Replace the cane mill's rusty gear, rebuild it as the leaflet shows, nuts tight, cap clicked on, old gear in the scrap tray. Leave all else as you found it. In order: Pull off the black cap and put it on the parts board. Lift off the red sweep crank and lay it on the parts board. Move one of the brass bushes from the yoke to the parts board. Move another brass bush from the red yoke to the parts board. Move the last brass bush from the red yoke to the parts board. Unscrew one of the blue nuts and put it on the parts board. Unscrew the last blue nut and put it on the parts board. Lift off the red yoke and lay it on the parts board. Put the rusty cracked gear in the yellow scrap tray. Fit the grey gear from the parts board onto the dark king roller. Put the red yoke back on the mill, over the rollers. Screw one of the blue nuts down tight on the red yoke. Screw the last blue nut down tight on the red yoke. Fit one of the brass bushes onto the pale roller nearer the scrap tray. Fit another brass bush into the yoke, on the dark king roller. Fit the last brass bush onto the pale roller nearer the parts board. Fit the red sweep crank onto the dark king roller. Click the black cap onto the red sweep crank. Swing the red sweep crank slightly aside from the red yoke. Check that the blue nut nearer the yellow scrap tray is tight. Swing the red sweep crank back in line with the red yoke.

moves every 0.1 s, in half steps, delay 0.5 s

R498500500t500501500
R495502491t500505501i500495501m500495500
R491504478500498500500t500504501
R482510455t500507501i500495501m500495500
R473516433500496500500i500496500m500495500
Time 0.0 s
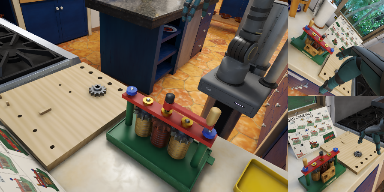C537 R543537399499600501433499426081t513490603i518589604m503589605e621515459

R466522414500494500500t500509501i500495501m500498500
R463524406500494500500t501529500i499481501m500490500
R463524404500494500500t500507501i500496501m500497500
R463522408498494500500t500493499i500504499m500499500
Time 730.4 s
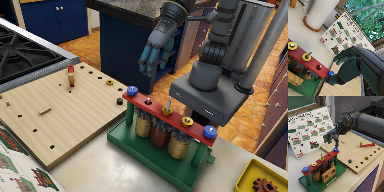C537 R513559358499600500433499426043t513511605i518567606m504567606e578515439

R430514603500522500500
R432518603500522500500
R437532598500522500500
R442550591502522500500
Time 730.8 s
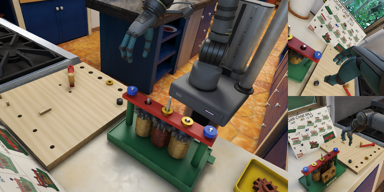C537 R501562377498600500424499435043t513511605i518567606m504567606e580515444

R453574570502520500500
R466594550502520500500
R480606527500516500500
R490606511500510500500
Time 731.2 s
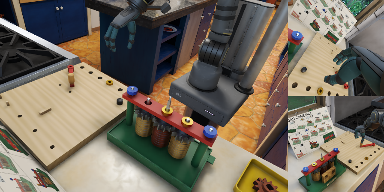C537 R489564395499600500416499446043t513511605i518567606m504567606e579515445

R495596503
R498584502
R498568502
R498554500
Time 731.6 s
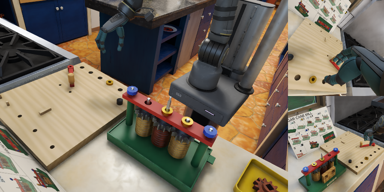C537 R480576408499600501410499457043t513511605i518567606m504567606e576515442

R498538498
R500524498
R500512498
hold
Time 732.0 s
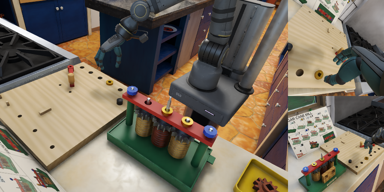C537 R479593410499600501408500461043t513511605i518567606m504567606e572516436

hold
hold
R500502500t500503500i500498500m500499500
R500506500t500507499i500495499m500497499
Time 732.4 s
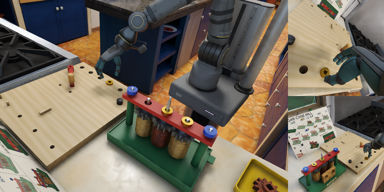C537 R479601410499600501408500461043t513511605i518567606m504567606e569516433

R500512500t500502500i500498500m500499500
R498516500t500499500m500499500
R498520500
R500520502i500501500
R500520500
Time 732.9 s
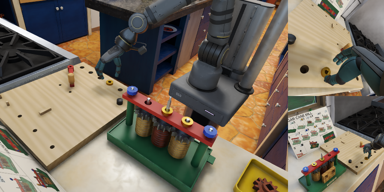C537 R479602410499600501408499461042t513513605i518566606m504567606e568516433

R500518500
R498516500
R500512500
hold
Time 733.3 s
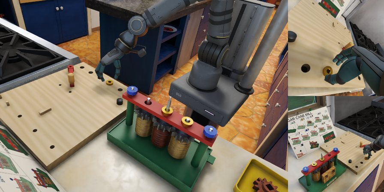C537 R479605410499600501408499461039t513514605i518565605m504566605e567517432

R500502500
hold
hold
R498502498t500503500i500497500m500497500
